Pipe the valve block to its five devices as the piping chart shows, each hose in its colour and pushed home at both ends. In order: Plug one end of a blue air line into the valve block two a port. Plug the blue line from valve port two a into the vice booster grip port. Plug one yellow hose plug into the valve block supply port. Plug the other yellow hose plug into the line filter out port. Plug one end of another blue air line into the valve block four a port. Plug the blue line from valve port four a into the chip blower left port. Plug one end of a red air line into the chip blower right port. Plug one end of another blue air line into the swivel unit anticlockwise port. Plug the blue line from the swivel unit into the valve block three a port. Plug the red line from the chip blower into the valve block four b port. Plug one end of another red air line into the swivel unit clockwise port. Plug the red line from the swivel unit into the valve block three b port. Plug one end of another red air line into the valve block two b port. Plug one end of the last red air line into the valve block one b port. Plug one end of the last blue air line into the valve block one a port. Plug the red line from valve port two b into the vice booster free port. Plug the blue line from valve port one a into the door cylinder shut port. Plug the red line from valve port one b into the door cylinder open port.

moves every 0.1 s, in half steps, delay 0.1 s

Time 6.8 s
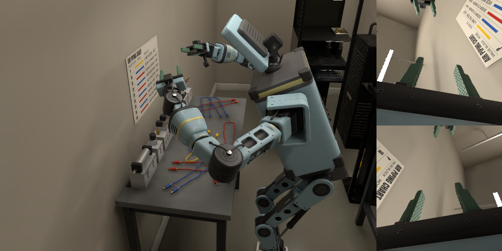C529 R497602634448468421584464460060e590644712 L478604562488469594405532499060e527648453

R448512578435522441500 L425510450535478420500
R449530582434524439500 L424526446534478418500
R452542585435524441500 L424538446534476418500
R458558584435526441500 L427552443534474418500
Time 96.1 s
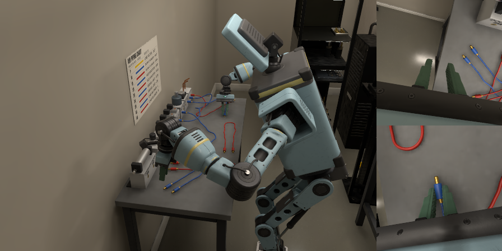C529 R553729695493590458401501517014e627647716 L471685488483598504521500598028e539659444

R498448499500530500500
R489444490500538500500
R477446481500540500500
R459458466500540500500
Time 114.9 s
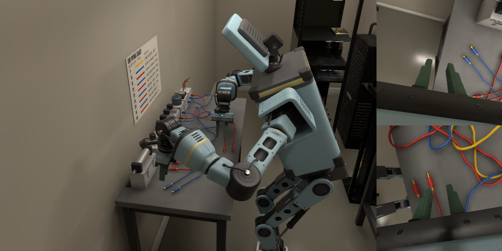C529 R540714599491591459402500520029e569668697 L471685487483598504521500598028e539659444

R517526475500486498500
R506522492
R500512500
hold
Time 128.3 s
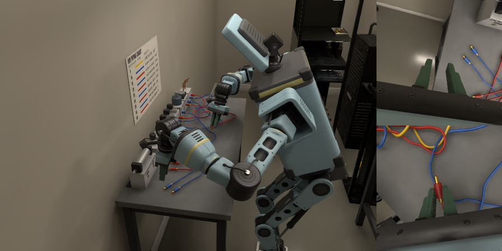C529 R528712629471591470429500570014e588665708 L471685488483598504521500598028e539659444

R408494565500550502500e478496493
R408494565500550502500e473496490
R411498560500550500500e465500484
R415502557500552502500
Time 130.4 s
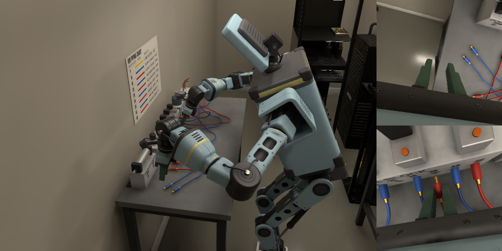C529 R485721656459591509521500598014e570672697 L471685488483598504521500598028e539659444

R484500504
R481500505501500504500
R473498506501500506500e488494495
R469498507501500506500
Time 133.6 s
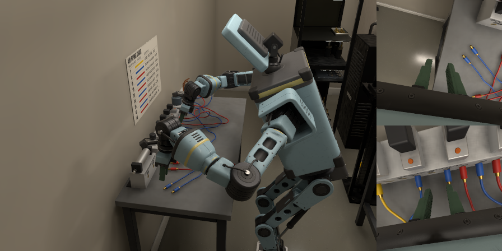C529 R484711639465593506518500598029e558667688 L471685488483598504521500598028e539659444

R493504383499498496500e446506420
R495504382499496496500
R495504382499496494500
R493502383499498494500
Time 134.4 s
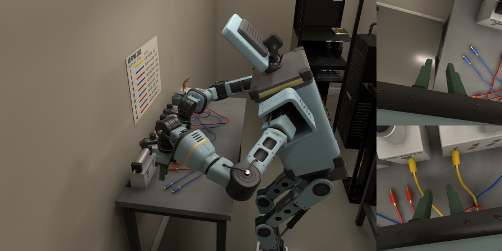C529 R481712588473596504515500599029e539669649 L471685488483598504521500598028e539659444

R495520419499496494500
R496528441499496494500
R498530466499498494500
R499524486499498496500
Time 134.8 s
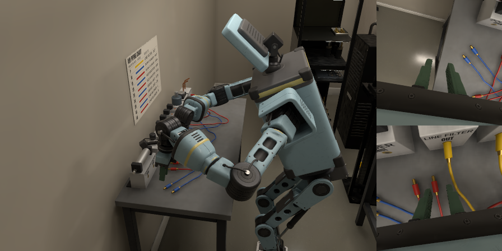C529 R480716570477597503512499599029e537668631 L471685487483598504521500598028e539659444

R500516498500498498500
hold
hold
R500500500
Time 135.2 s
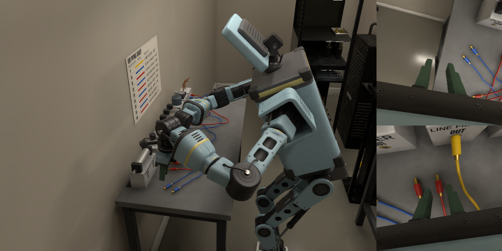C529 R480720568479598503511499599029e537669629 L471685488483598504521500598028e539659444

hold
R500506500501502504500
R500516498500502510500
R500528498499502515500
R500540498500504516500
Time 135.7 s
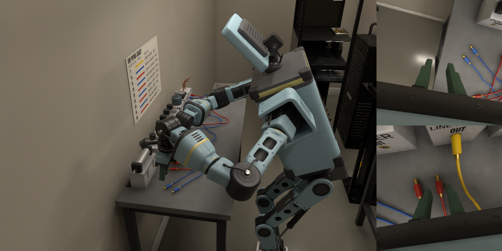C529 R480722568476597503512500599029e538670629 L471685487483598504521500598028e539659444

R502540500501502512500
R500528500501500506500
R500516500
hold
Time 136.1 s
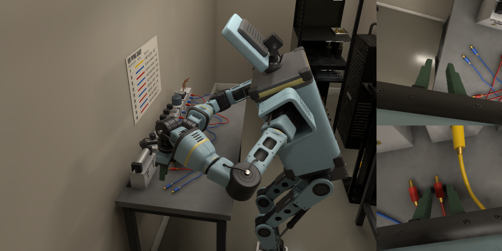C529 R480729568468595504513500599029e539675631 L471685488483598504521500598028e539659444

hold
R500504498500500498471
hold
hold
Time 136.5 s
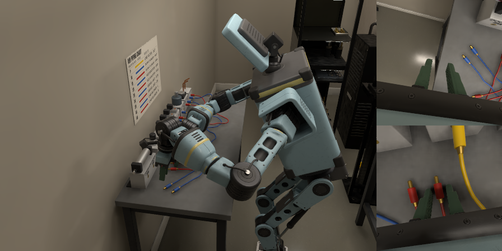C529 R480730568468595504514500599020e539675630 L471685488482598504521500598028e539659444

R500504500
R500502500
R500496500
R500484500500502502500e495488505
R498464500e491478506
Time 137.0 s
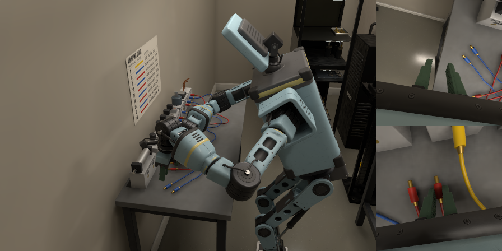C529 R480729568468595504514500599014e539675630 L471685487483598504521500598028e539659444

R499450502e492476508
R501442512500502502500e492476518
R504444526e493478532
R508458550500502502500e498490554
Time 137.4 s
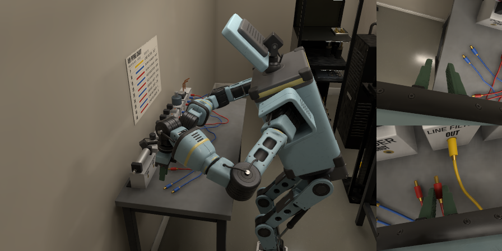C529 R480718569466594505515500599014e538671633 L471685487482598504521500598028e539659444

R508472570500502502500e505496573
R511486590500502502500e510500588
R513492598500502502500
R514494602500502502500
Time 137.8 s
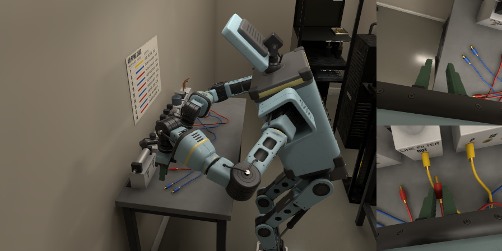C529 R482713586465593506516500599014e538669647 L471685488483598504521500598028e539659444

R514494602500502502500
R514494604500502502500e535496588
R514496604502502501500e539492585
R512494602502502501500e544492580
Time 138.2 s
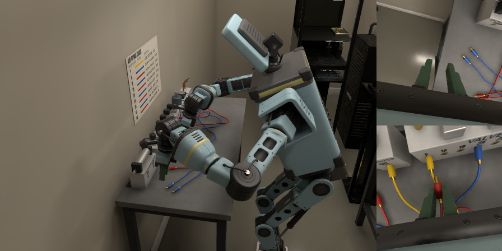C529 R485711608463593506518501598014e545670667 L471685488482598504521500598028e539659444

R513496600500504502500e547494575
R509498592
R505508581500502502500
R496520563503502503500
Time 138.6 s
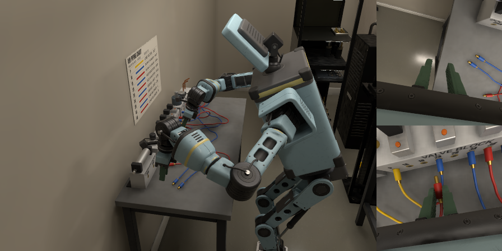C529 R488711628462592507520500598014e555669683 L471685488483598504521500598028e539659444

R491532541
R485540522500502502500
R484538510501502504500
R488530503
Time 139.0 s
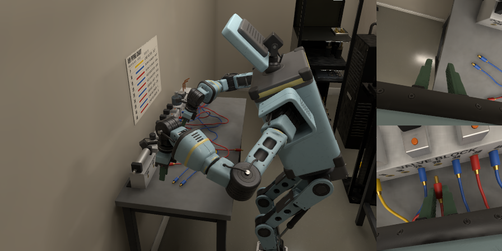C529 R485718636460591509521500598014e560671688 L471685487483598504521500598028e539659444

R492518502
R496508501
hold
R500500500
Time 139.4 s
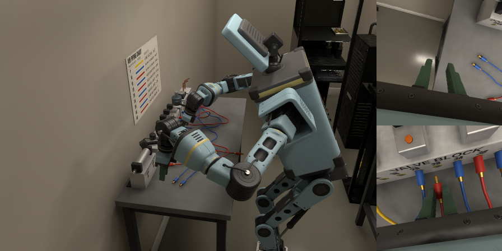C529 R484722636459591509521500598014e560673687 L471685488483598504521500598028e539659444

hold
hold
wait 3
R495500505
R490502511
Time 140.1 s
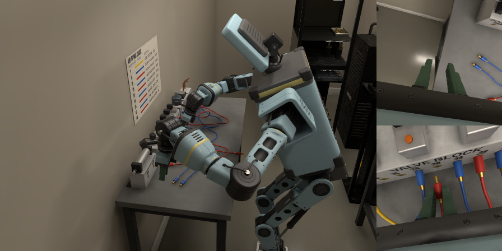C529 R484722636459591509521500598014e560673687 L471685488483598504521500598028e539659444

R490500511
R492500508
R491500506
R488500503
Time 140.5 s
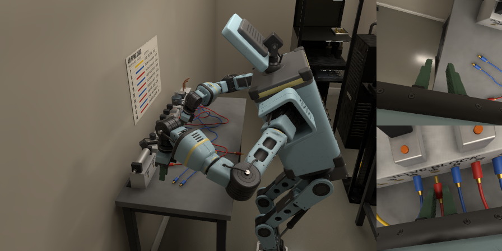C529 R482722639459591509521500598014e560673687 L471685488483598504521500598028e539659444

R486500503
R484500504499500502500e493492497
R479500505499500504500
R473498506501500504500
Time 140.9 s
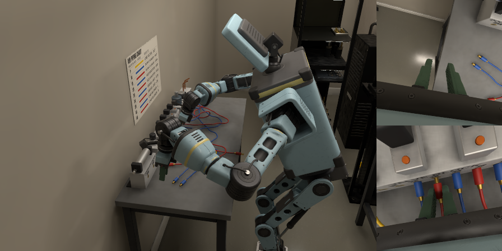C529 R479722639459591509521501598014e559672686 L471685487482598504521500598028e539659444

R469498507501500506500
R467498508
R471498507501500506500
hold
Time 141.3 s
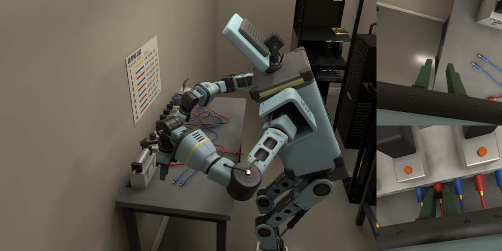C529 R477722640458590509521500598014e558672685 L472685488482598504521500598028e539659444

hold
hold
R484498504501500504500
R492498502500500502500
R498498500
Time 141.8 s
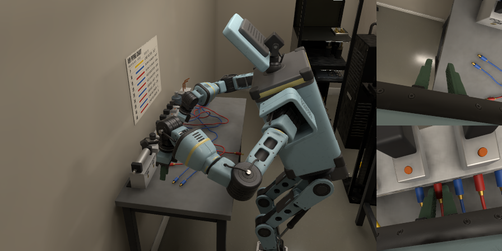C529 R477722640459591509521500598014e558672685 L472685487482598504521500598028e539659444

R502498500498500500500
hold
hold
R502498500500500500515
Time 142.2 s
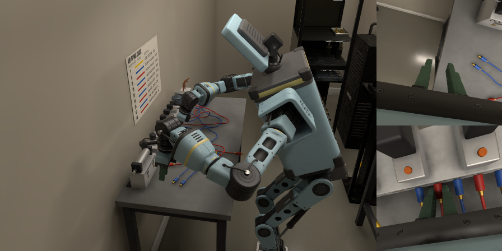C529 R477722640459591509521500598014e558672686 L471685487483598504521500598028e539659444

hold
R502498500
hold
hold
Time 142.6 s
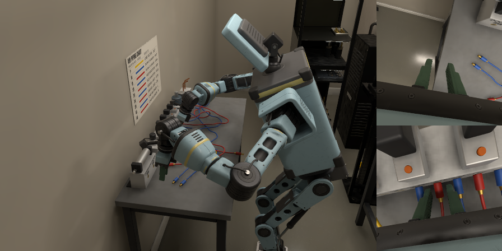C529 R477722640459591509521500598029e558672686 L471685488483598504521500598028e539659444

hold
R500500500500498500500
R502492500500492500500
R506480499500482500500
R513466493500468500500
R521458485500454500500
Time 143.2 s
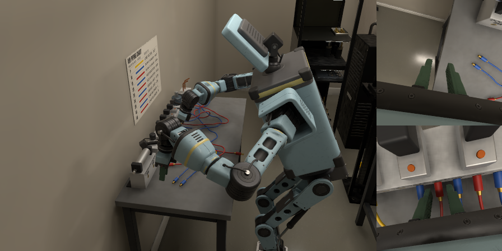C529 R478720640458591506515500599029e559671687 L471685488483598504521500598028e539659444

R533458466500446500500e514474525
R544466442500442500500e508478519
R553480420500444500500
R561494403500448500500
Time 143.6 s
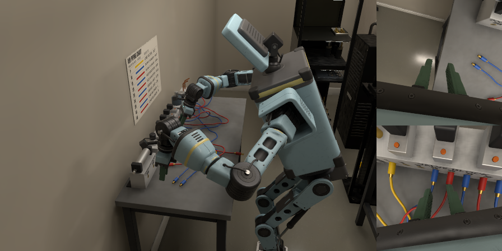C529 R484711632459590490477500597029e562666692 L471685488483598504521500598028e539659444

R564502395500452500500
R565504392500454498500
R565504390500452498500
R565504392500452500500e468506460
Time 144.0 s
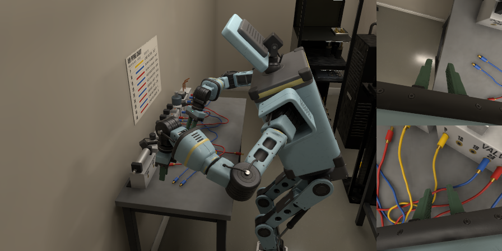C529 R498711610465590476443500582029e559668689 L471685488483598504521500598028e539659444

R565504392500452500500e467504454
R565504392500452500500e463506447
R565504392500452500500
R565504394500454500500
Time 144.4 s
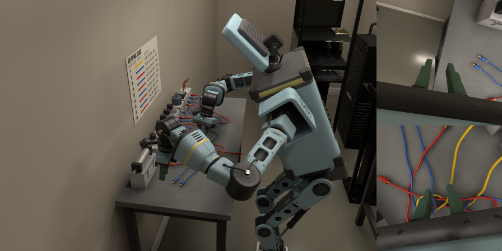C529 R512712587476591465418500557029e551669679 L471685488482598504521500598028e539659444

R565502394500452498500
R563508399500450498500
R550512416500448500500
R541520437500444500500
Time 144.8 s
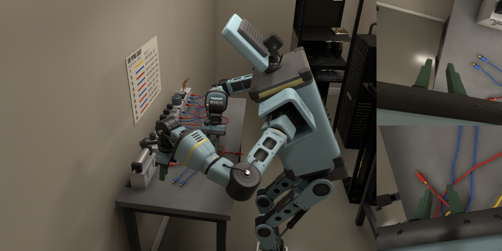C529 R526713564490591459403500524029e544671663 L471685488483598504521500598028e539659444

R526524461500444500500
R514526480500450500500
R504520493500462500500
R501514498500474500500
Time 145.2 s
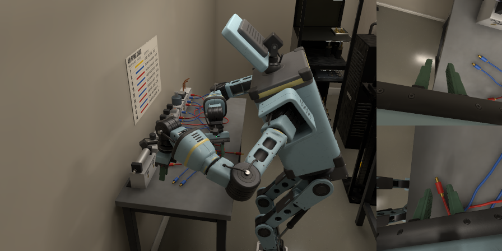C529 R532717555507591459401500484029e541673654 L471685488483598504521500598028e539659444

R500508502500488500500
hold
hold
hold
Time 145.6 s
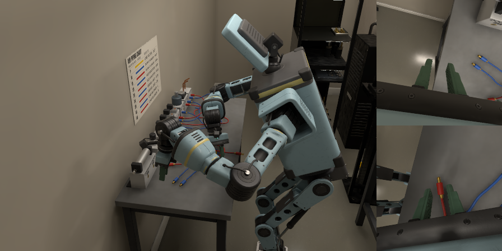C529 R532719555512591460404500472029e541673653 L471685488483598504521500598028e539659444

R500510500504504501500
R500524500509506502500
R501538498511506504500e496500482
R501542498511506502500
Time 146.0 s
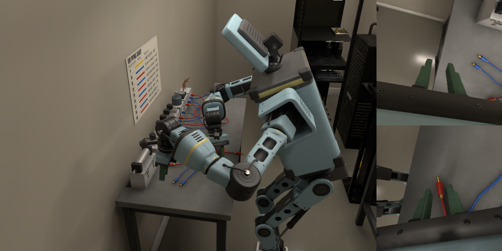C529 R532722555510592462403500474029e541673652 L471685488483598504521500598028e539659444

R500536500
R500524502502502501472
R500512500
R500504500500500500500
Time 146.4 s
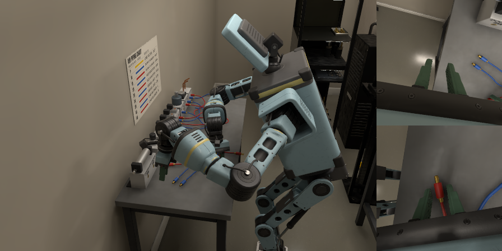C529 R532729555508594467403500477026e541675649 L471685487483598504521500598028e539659444

hold
R498502499
R498494499500504500500
R498482499500510500500
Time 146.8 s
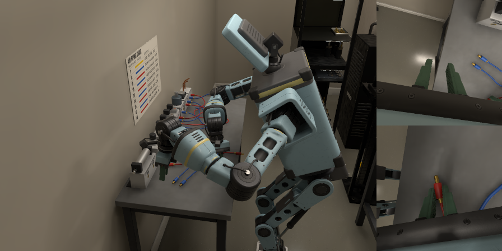C529 R533729555508594467403501477014e541675649 L471685488482598504521500598028e539659444

R500462500500518500500
R500446500498526500500
R498434500498534500500
R493428506498538500500
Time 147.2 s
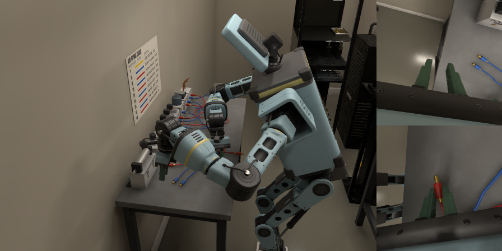C529 R532722554504594466401500490014e540673650 L471685488483598504521500598028e539659444

R484436520498542500500
R473450535498544500500
R458468555498546500500e509480547
R445482572498548500500e516484560
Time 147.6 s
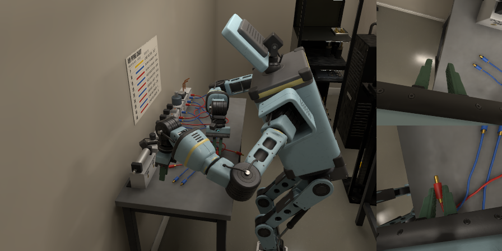C529 R529709559493593465402500520014e539668654 L471685487483598504521500598028e539659444

R438490585498548500500
R436494587498548500500
R436496587500548502500
R434496587500550502500
